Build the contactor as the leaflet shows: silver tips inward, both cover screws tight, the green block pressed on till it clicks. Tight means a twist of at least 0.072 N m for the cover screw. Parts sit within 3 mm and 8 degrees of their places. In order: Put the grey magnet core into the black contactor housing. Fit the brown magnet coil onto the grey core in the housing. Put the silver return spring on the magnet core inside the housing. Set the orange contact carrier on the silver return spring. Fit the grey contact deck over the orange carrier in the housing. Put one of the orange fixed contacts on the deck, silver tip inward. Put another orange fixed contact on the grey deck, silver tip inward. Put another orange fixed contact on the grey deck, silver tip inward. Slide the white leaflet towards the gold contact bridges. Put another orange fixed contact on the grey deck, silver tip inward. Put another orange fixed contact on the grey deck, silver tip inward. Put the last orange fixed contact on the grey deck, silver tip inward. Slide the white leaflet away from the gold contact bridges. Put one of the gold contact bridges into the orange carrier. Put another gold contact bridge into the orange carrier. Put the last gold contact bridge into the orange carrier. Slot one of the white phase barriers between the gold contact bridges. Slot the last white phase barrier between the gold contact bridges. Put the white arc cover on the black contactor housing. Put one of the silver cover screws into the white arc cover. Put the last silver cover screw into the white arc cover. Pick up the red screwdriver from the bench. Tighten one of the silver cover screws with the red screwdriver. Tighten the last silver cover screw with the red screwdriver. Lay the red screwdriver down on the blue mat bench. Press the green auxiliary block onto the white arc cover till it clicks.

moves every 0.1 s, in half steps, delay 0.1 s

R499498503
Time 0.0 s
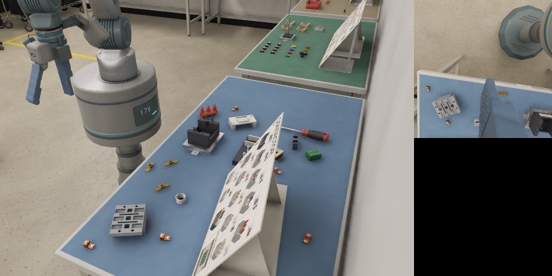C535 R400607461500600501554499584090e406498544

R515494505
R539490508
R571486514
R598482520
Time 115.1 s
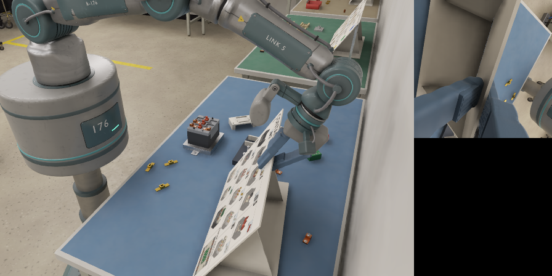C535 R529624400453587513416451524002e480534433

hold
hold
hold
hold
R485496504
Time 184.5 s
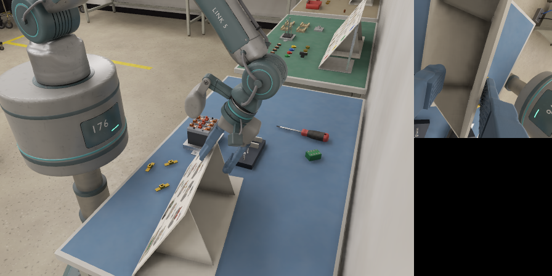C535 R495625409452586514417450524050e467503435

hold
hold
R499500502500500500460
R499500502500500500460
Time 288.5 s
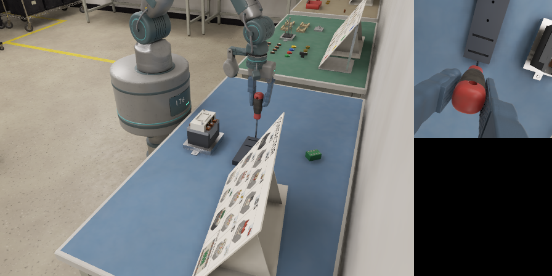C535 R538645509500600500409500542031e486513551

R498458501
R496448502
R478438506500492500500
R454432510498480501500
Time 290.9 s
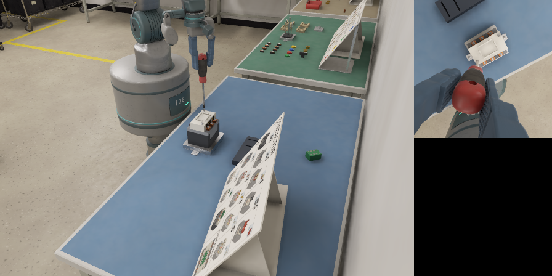C535 R489614519502600497405501468031e444495584

R500506506
R499506502
R497508501
R499508504501508498500
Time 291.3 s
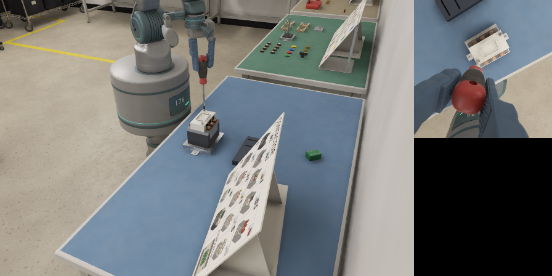C535 R490616519502600496405500468031e444495584

R505506510501550498500
R509506518501594498500
R514506519501618496500
R516506516502624494500
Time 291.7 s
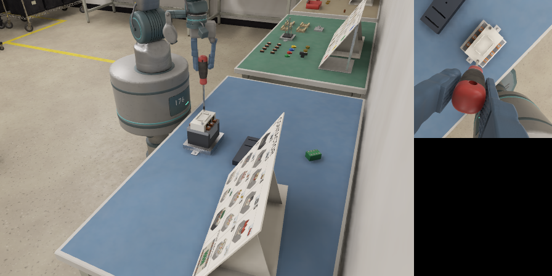C535 R490616521499600496400499499031e444495583

R519506510503626493500
R523506507502626495500
R522504503501624494500
R524504499500624494500
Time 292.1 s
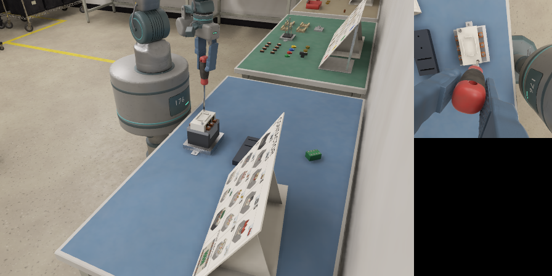C535 R494616523495600497444499583031e446495582

R522504493499624493500
R520504489498624493500
R515504487498624494500
R511504484497626494500
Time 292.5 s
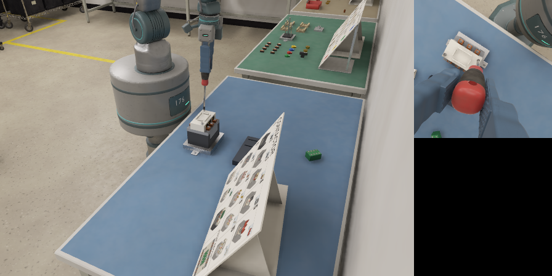C535 R498616521494600501528501596031e450496578

R507504480498626494500
R502504479497626495500
R496504480498624496500
R492504482498624496500
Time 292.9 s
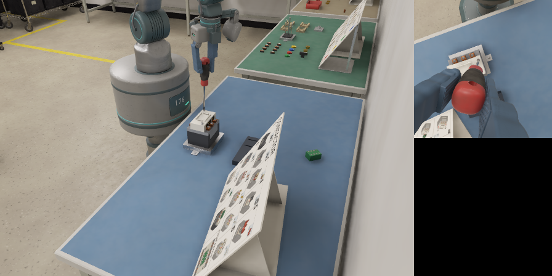C535 R499616518496600504587502550031e452496574

R488504484497626497500
R485504487496626498500
R483504490498626498500
R481504494497626497500
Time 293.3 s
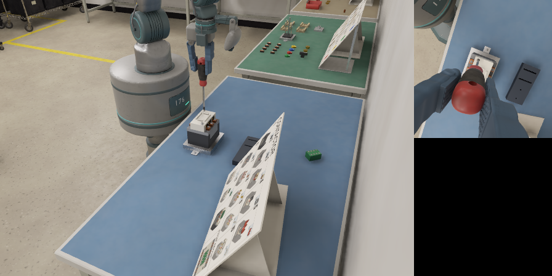C535 R497616514500600505589502455031e452496573

R480504499496626498500
R480504503497624497500
R481504507498624499500
R481506510499626497500
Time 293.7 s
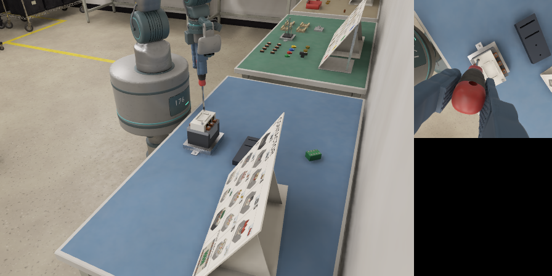C535 R493616514503600503523502403031e449496575

R484506516498626498500
R488506517498618498500
R494504513499576498500
R499506505499532498500
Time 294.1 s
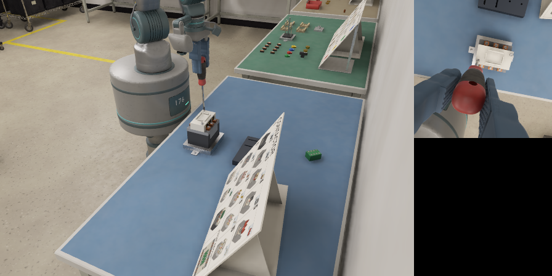C535 R490616516503600499443501418031e446495580

hold
hold
hold
R500496503
R500488500499492498500
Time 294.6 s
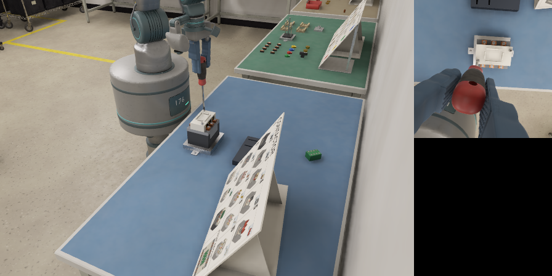C535 R490616517503600499439501421031e446495580

R503486495499452498500
R507490492500408500500
R511496491500384500500
R514498491500380500500
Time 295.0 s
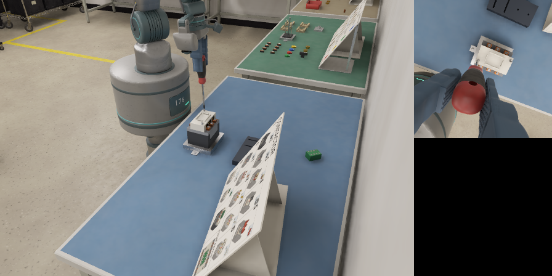C535 R490615516504600500466501406031e446495580

R515498494498380500500
R516496499498380500500
R517496505500380500500
R516496509500380500500
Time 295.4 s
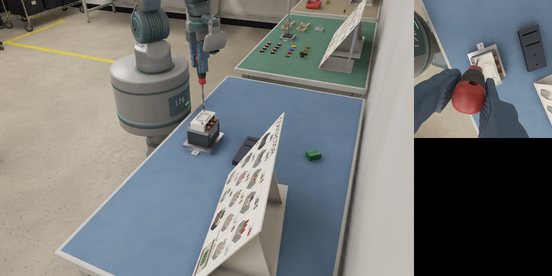C535 R494615514502600503558501418031e449496577

R515498510500380500500
R511498514500378500500
R510498517500378500500
R506498519500380500500
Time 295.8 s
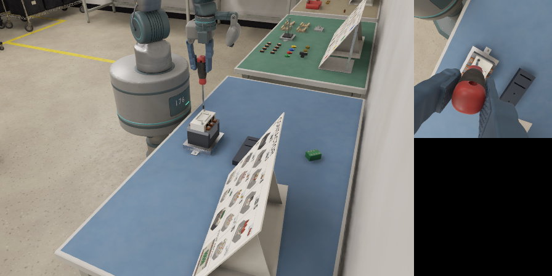C535 R497615516500600504599501490031e450496575

R504498520500380500500
R500498520500380502500
R495498520499378502500
R491496518499378502500
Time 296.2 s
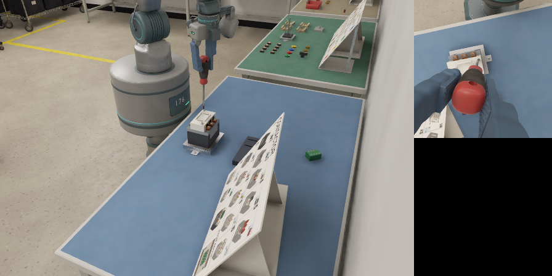C535 R498615519497600503580501560031e450496577

R487496516500380500500
R485498515501380502500
R482498509501378502500
R482498505498378502500
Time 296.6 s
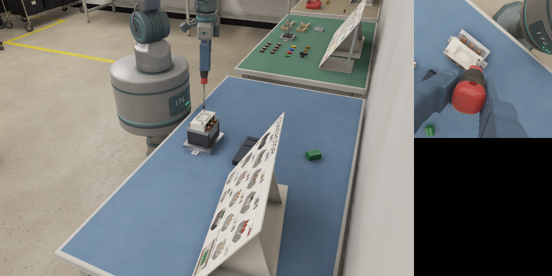C535 R496615522496600500507501600031e448495580

R479498503498380502500
R480496501499388502500
R488496500500426500500
R494498500500470500500
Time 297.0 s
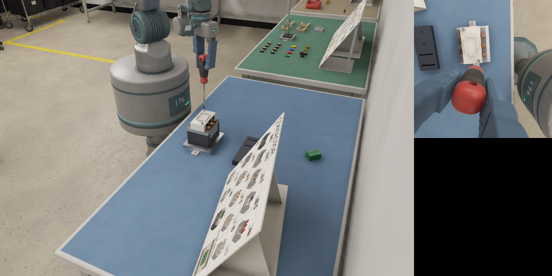C535 R492615523498600497425501566031e444495583

R498498501
hold
hold
R498500504500498500500
R498502507
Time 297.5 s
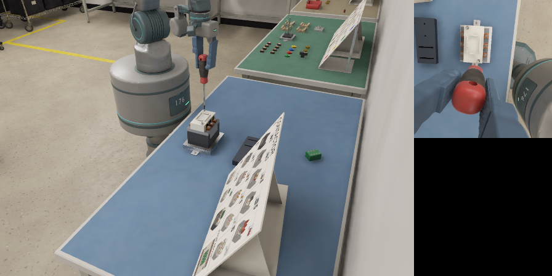C535 R492615522498600497422501562031e444495584

R498508507
R500510503499508498500
R505508504499548498500
R514504504499592498500
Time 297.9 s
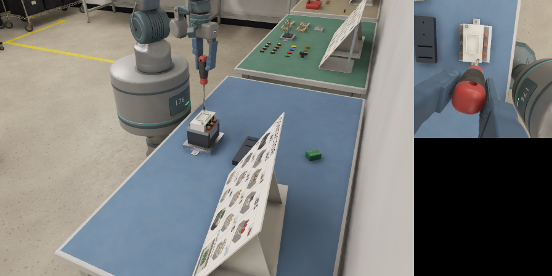C535 R492616523498600497421500562031e445495583

R518504501501618499500
R518504498501624498500
R516504493501624496500
R511504492498622498500
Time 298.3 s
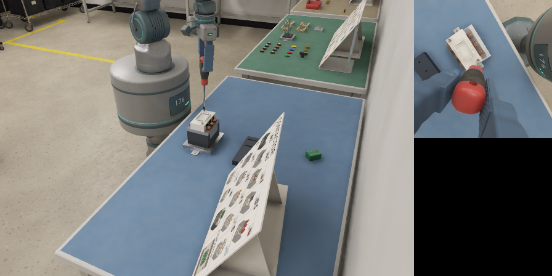C535 R495617523496600499484500599031e448495580

R509504487500624498500
R506504486499624498500
R502504483501624497500
R499504483499624498500
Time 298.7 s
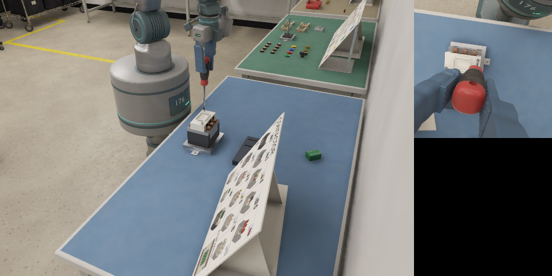C535 R498617520496600502564501577031e451496577

R495504484500624500500
R490504484500624500500
R487504487500624500500
R482504490500624498500
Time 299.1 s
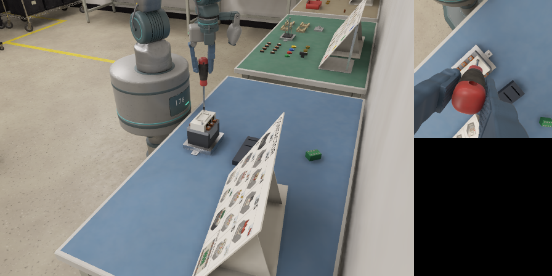C535 R498617516499600504600501501031e452496574

R480504494500624500500
R479504498500624500500
R480506503500624500500
R479506506500624500500
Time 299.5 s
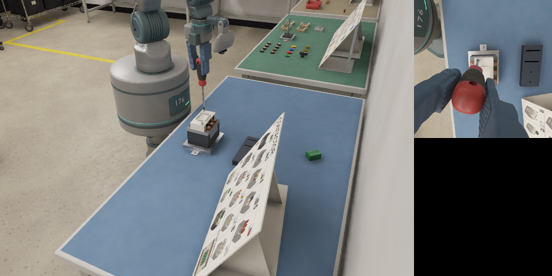C535 R495617514502600503573501432031e450496575

R479506509502624501500
R482506512502622501500
R485504515502622500500
R487504518500616498500
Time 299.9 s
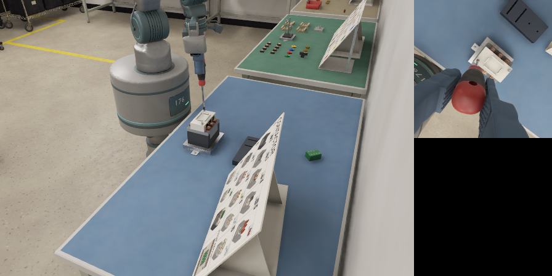C535 R491617515504600501495501400031e447495578

R492504514500576500500
R495504508502532499500
hold
hold
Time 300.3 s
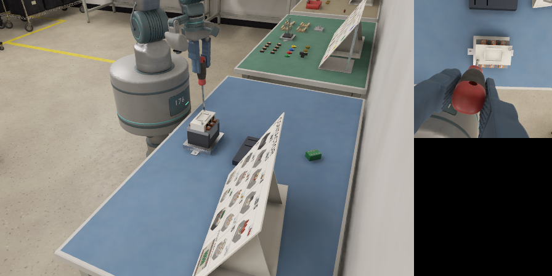C535 R489617517503600498436501423031e445495581

hold
R500494506
R500486503500492500500
R503486497500452500500
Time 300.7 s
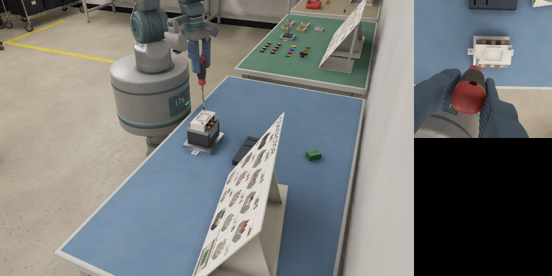C535 R489616517503600498435501424031e445495581

R507492489500408500500
R513498487498384501500
R515498490498380501500
R517496495498380500500
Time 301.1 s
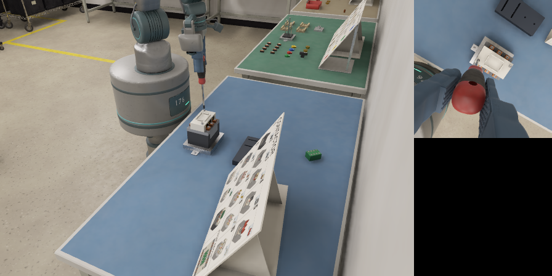C535 R491615515504600501493501400031e447495579

R518496499500380500500
R518498503500380500500
R519498507500380500500
R517498511500380500500
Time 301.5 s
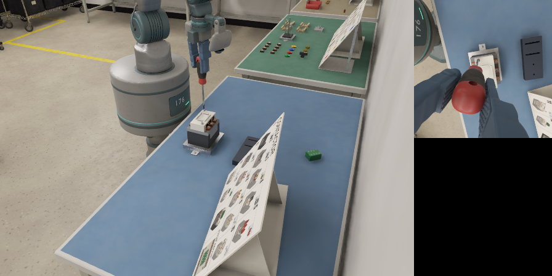C535 R495615514502600503571501429031e449496576

R514498517500378500500
R512498519500378500500
R507496521500380500500
R503498522500380500500
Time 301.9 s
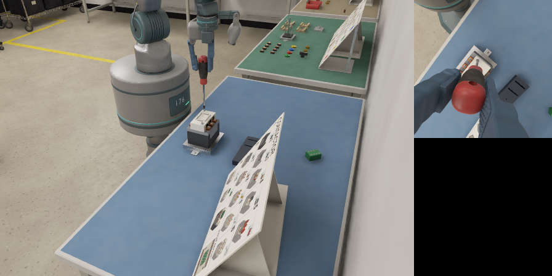C535 R498615517499600504600501507031e451496575

R500498522500380500500
R495498522499378502500
R492496519499378502500
R487496518500378500500
